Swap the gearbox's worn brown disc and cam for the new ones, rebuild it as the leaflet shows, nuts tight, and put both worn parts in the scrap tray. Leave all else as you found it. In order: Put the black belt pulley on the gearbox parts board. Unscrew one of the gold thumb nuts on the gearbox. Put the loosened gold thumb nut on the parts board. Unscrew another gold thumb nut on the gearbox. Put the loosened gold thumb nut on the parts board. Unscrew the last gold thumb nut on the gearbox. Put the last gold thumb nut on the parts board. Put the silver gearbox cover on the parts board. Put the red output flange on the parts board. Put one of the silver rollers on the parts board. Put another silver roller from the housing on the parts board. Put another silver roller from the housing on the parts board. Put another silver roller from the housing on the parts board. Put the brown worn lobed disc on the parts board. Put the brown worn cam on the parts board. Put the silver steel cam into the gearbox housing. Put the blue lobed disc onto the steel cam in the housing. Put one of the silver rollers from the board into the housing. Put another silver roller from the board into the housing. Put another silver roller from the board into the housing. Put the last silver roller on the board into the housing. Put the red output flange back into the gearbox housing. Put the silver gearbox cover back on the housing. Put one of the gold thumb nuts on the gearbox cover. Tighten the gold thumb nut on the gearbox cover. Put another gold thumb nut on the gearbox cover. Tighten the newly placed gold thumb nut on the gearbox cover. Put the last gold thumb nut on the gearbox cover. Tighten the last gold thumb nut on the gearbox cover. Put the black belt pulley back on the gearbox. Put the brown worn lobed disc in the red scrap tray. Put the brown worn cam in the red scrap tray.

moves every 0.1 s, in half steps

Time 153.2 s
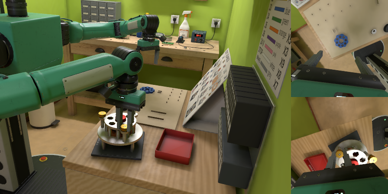C523 R488597411500600500407500537024e413554357 L509587556500600500420500440110e464554634

R498498501500468500505
R498498501502468499500
R498498501502468499500
R498498501500468500500
R498498501500468500500
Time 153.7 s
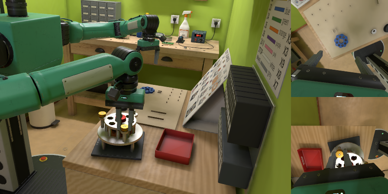C523 R488597411500600500400500508024e413554357 L509587555500600500420500440110e464554634

R498498501500468500500
R498498501500468500500
R498498501500470500500
R498498501500470500500
R498498501500468500500
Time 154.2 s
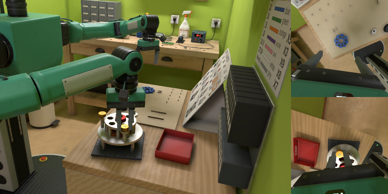C523 R488597411500600500402500480024e413554357 L509587555500600500420500440110e464554634

R498498501500474500500
hold
hold
hold
R498498501500486500500
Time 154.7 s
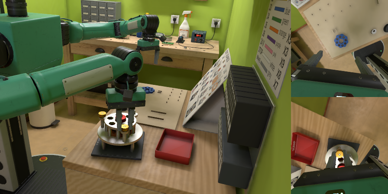C523 R488597411500600500404500471024e413555357 L509587555500600500420500440110e464554634

R498498501500462500500
R498498501500444500500
R498498501500438500500
R498498501500436500500
R498498501500436500500
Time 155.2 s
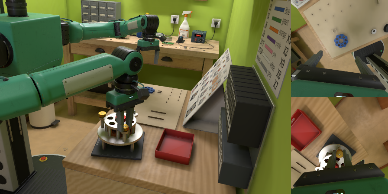C523 R488597411500600500432500427024e413555357 L509587555500600500420500440110e464554634

R498498501500436500500
R498498501500436500500
R498498501500438500500
R498498501500438500500
R498498501500436500500
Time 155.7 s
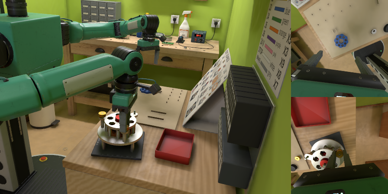C523 R488597411500600500483500401024e413555357 L509587555500600500420500440110e464554634

R498498501500436500500
R498498501500450500500
R498498501500476500500
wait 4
R498496501
hold
hold
R498494501
hold
R498498501
hold
hold
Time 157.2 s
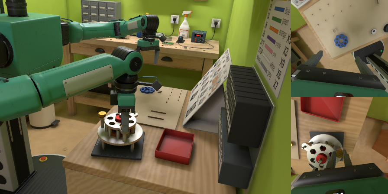C523 R488597411500600500511500401024e413556357 L509587555500600500420500440110e464554634

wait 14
R498498501500500500516
hold
hold
hold
hold
hold
hold
hold
hold
hold
hold
R497498499500508500500
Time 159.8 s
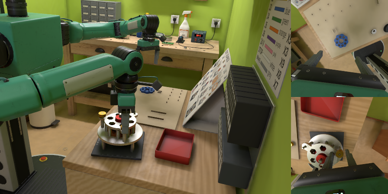C523 R488597411500600500511500401040e413556357 L509587556500600500420500440110e464554634

R497498499500530500500
R498498501500552500500
R498498501500562500500
R498498501500564500500
R497500499500564500500
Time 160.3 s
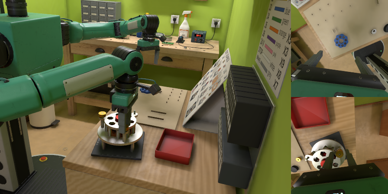C523 R488597411500600500468500405040e413556357 L509587556500600500420500440110e464554634

R497500499500564500500
R498498501499562498500
R498498501499562498500
R498498501500564500500
R498498501500564500500
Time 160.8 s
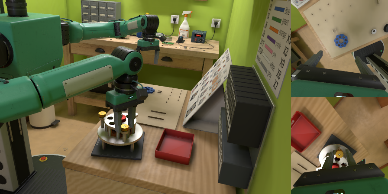C523 R488597411500600500425500434040e413557357 L509587556500600500420500440110e464554634

R498498501500562500500
R498498501500562500500
R498498501502564499500
R498498501502564499500
R498498501500562500500
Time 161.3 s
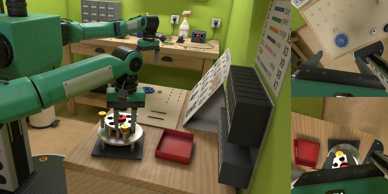C523 R488597411500600501400500492040e413557357 L509587556500600500420500440110e464554634

R498498501500562500500
R498498501499564498500
R497498499499564498500
R497498499500562500500
R497500499500562500500
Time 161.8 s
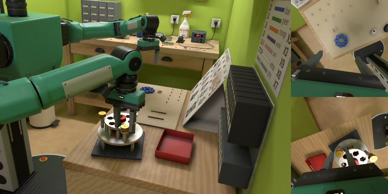C523 R488597411500600500412500548040e413558357 L509587556500600500420500440110e464554634

R498500501500564500500
R498498501500564500500
R498498501500562500500
R498498501500562500500
R498498501500564500500
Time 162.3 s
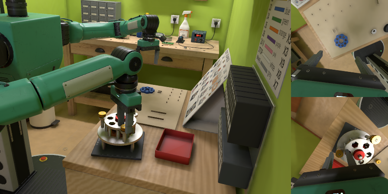C523 R488597411500600500448500585040e413559358 L509587556500600500420500440110e464554634

R498498501500564500500
R497498499500554500500
R497498499500532500500
hold
hold
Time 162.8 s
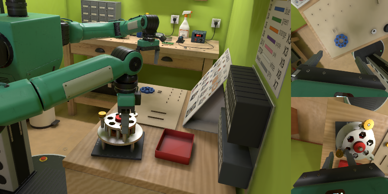C523 R488597411500600500489500599040e413559358 L509587556500600500420500440110e464554634

hold
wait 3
R498498501500500500496
hold
R498498501500500500496
hold
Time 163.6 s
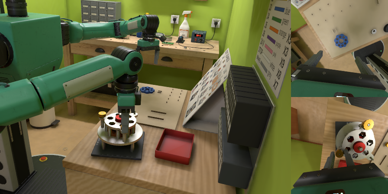C523 R488597411500600500489500599032e414559358 L509587556500600500420500440110e464554634

R498498501500500500496
hold
R497498499500500500496
hold
R498498501499500498496
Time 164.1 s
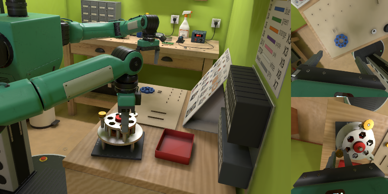C523 R488597411500600500489500599024e414559358 L509587556500600500420500440110e464554634

hold
R498500501500500500496
hold
R498500501500500500505
hold
hold
hold
R497498499
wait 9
R498498501
hold
hold
R498498501500490500500
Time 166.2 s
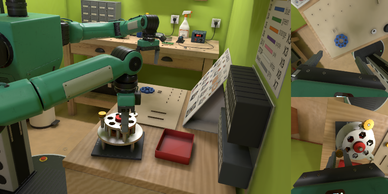C523 R488597411500600500489500599024e413559358 L509587555500600500420500440110e464554634

R498498501500460500500
R498498501500432500500
R498498501500420500500
R497498499500418500500
R497498499500418500500
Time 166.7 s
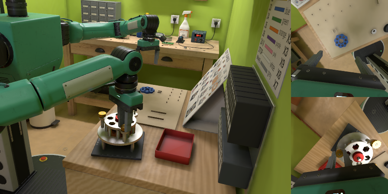C523 R488597411500600500432500573024e413559358 L509587556500600500420500440110e464554634

R498498501500420500500
R498498501500420500500
R498498501500418500500
R498498501500418500500
R498498501500418500500
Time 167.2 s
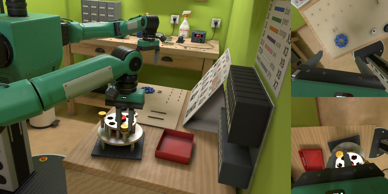C523 R488597411500600500400500507024e413559358 L509587556500600500420500440110e464554634

R498498501500418500500
R498498501500418500500
R498498501500418500500
R498498501500420500500
R498498501500420500500
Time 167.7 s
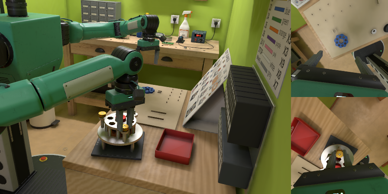C523 R488597411500600500422500438024e414559358 L509587555500600500420500440110e464554634

R498498501500418500500
R498498501500418500500
R498498501500418500500
R498498501500418500500
R498498501500418500500
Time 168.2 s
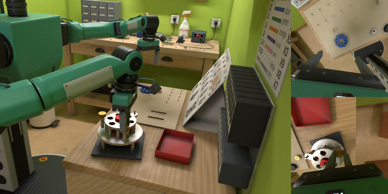C523 R488597411500600500485500401024e414559358 L509587555500600500420500440110e464554634

R498498501500428500500
R498498501500458500500
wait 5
R498496501
hold
R498494501
hold
R498498501
hold
hold
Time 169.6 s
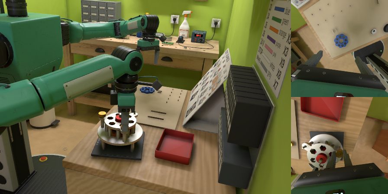C523 R488597411500600500511500401024e414559358 L509587555500600500420500440110e464554634

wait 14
R498498501500500500516
hold
hold
hold
hold
hold
hold
hold
hold
hold
hold
hold
hold
hold
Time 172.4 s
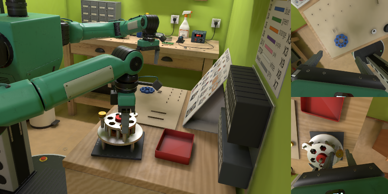C523 R488597411500600500511500401040e414559358 L509587556500600500420500440110e464554634

R497498499500508500500
R497498499500530500500
R498498501500552500500
R498498501500562500500
R498500501500564500500
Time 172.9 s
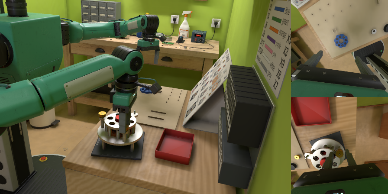C523 R488597411499600500474500404040e414560358 L509587556500600500420500440110e464554634

R497500499500564500500
R497498499500564500500
R498498501500562500500
R498498501499562498500
R498498501499564498500
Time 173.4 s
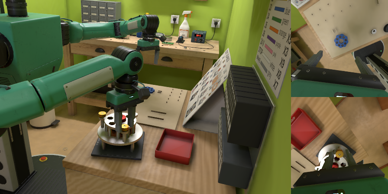C523 R488597411500600500429500430040e414560358 L509587556500600500420500440110e464554634

R498498501500564500500
R498498501500562500500
R498498501500562500500
R498498501500564500500
R498498501500564500500
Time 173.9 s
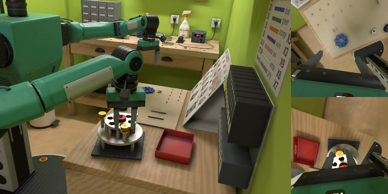C523 R488597412500600500401500486040e414561358 L509587556500600500420500440110e464554634

R497498499500562500500
R497498499500562500500
R497498499499564498500
R498498501499564498500
R498498501502562499500
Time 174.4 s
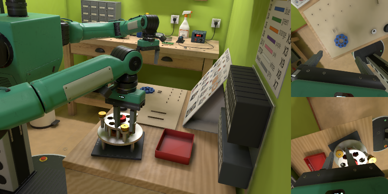C523 R488597411500600500407500538040e414562358 L509587556500600500420500440110e464554634

R498500501502562499500
R497500499500564500500
R498498501500564500500
R498498501500562500500
R498498501500562500500
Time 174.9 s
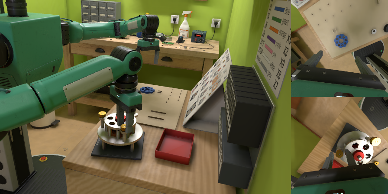C523 R488597411501600500443500582040e414563358 L509587556500600500420500440110e464554634

R498498501500564500500
R500498500500564500500
R500498500500556500500
R498498501500532500500
hold
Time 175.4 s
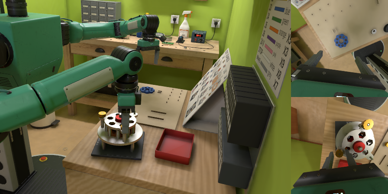C523 R488597411500600500489500599040e414563359 L509587556500600500420500440110e464554634

hold
R497498499
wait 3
R497498499500500500496
hold
R498498501500500500496
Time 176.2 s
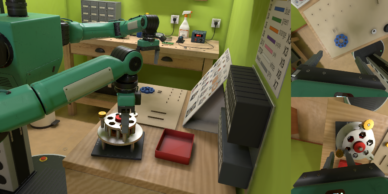C523 R488597411500600500489500599034e414563358 L509587556500600500420500440110e464554634

R498498501499500498496
R498498501499500498496
R497498499500500500496
R498500501500500500496
R498500501500500500496
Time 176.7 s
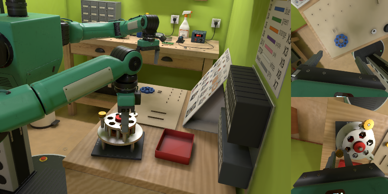C523 R488597411501600500489500599024e414563358 L509587556500600500420500440110e464554634

R498498501500500500496
R497498499500500500496
hold
R497498499500500500496
hold
hold
R498498501
R498498501500500500505
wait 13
R498498501500490500500
R498498501500460500500
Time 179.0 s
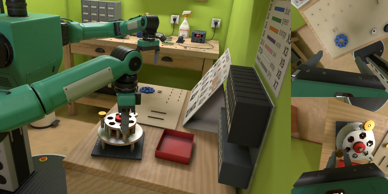C523 R488597411501600500483500599023e414563358 L509587555500600500420500440110e464554634

R498498501500432500500
R498498501500420500500
R498498501500420500500
R498498501500420500500
R498498501500418500500
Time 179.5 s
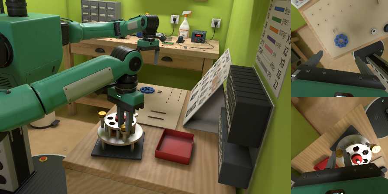C523 R488597411500600501422500563023e414563358 L509587555500600500420500440110e464554634

R498498501500418500500
R498498501500418500500
R498498501500418500500
R498498501500418500500
R498498501500418500500
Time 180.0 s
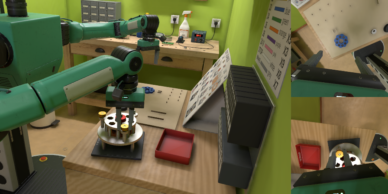C523 R488597411500600501400500500023e414563358 L509587555500600500420500440110e464554634

R498498501500418500500
R498498501500420500500
R498498501500420500500
R498498501500418500500
R498498501500418500500
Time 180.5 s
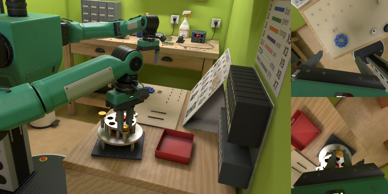C523 R488597411499600500432500427023e414562358 L509587555500600500420500440110e464554634

R498498501500418500500
R498498501500418500500
R498498501500418500500
R498498501500418500500
R498498501500428500500
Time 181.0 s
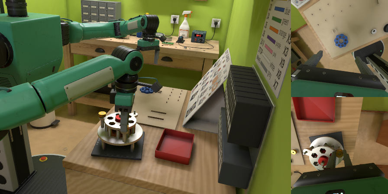C523 R488597411499600500500500400023e414562358 L509587555500600500420500440110e464554634

R498498501500458500500
hold
hold
hold
hold
hold
R498496501
hold
R498494501
hold
R498498501
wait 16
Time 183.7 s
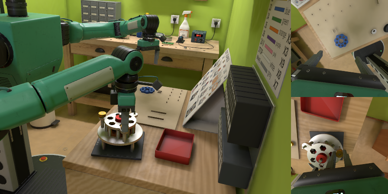C523 R488597411499600500511500401023e414562358 L509587555500600500420500440110e464554634

R498498501500500500516
hold
hold
hold
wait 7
R497498499500510500500
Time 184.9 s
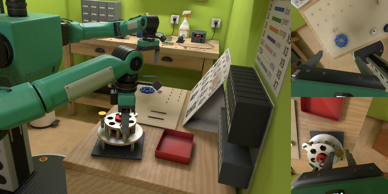C523 R488597411499600500511500401039e414562358 L509587556500600500420500440110e464554634

R497498499500534500500
R498498501500554500500
R498500501500562500500
R498500501500564500500
R497498499500564500500
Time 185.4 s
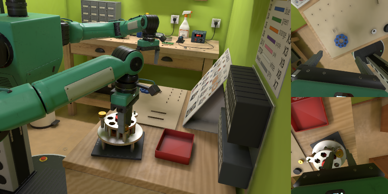C523 R488597411499600500461500408039e414563359 L509587556500600500420500440110e464554634

R497498499500562500500
R498498501500562500500
R498498501500562500500
R498498501499564498500
R498498501499564498500
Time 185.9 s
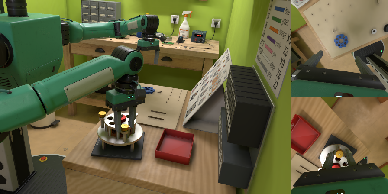C523 R488597411500600500417500444039e414563359 L509587556500600500420500440110e464554634

R498498501500562500500
R498498501500562500500
R498498501500564500500
R497498499500564500500
R497498499500562500500
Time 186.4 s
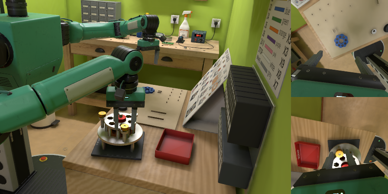C523 R488597411500600501400500499039e414564359 L509587556500600500420500440110e464554634

R498500501500562500500
R498500501502564499500
R498498501499564498500
R498496501499562498500
R498498501500562500500
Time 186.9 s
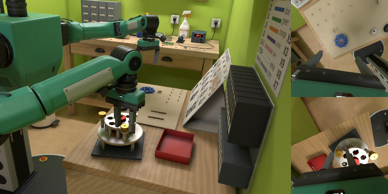C523 R488597412501600501416500554039e414565359 L509587556500600500420500440110e464554634

R498498501500564500500
R498498501500564500500
R498498501500562500500
R497500499500562500500
R497498499500564500500
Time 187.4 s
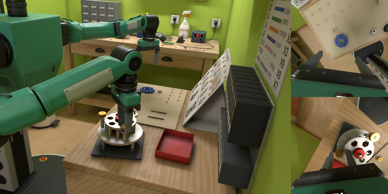C523 R488597411501600500459500591039e414566359 L509587556500600500420500440110e464554634

R498498501500564500500
R498498501500554500500
R498500501500528500500
R497498499500508500500
hold
hold
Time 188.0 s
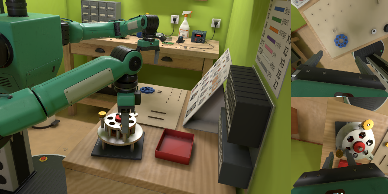C523 R488597411500600500489500599039e414566359 L509587556500600500420500440110e464554634

hold
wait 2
R498498501499500498496
hold
R498500501500500500496
hold
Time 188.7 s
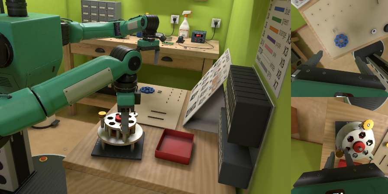C523 R488597411501600500489500599031e414566359 L509587556500600500420500440110e464554634

R498498501500500500496
hold
R498498501500500500496
hold
R498498501500500500496
hold
R498498501500500500496
hold
R498498501500500500505
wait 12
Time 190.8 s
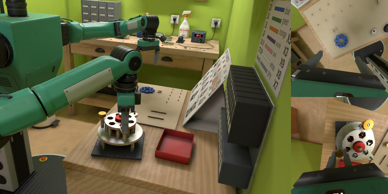C523 R488597411501600500489500599023e415566359 L509587555500600500420500440110e464554634

hold
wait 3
R498498501500488500500
R498498501500456500500
R498498501500430500500
R498498501500420500500
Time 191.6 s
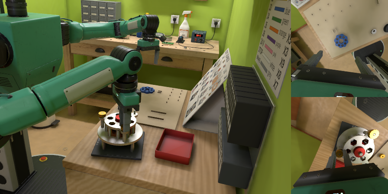C523 R488597411501600500462500592023e414566359 L509587555500600500420500440110e464554634

R498498501500420500500
R498498501500418500500
R498498501500418500500
R498498501500418500500
R498498501500418500500
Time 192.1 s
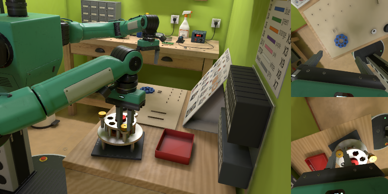C523 R488596411500600501406500535023e414565359 L509587555500600500420500440110e464554634

R498498501500420500500
R498498501500420500500
R498498501500418500500
R498498501500418500500
R498498501500418500500
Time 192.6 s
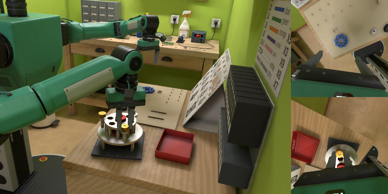C523 R488596411500600501407500462023e414565359 L509587555500600500420500440110e464554634

R498498501500418500500
R498498501500418500500
R498498501500418500500
R498498501500418500500
R498498501500420500500
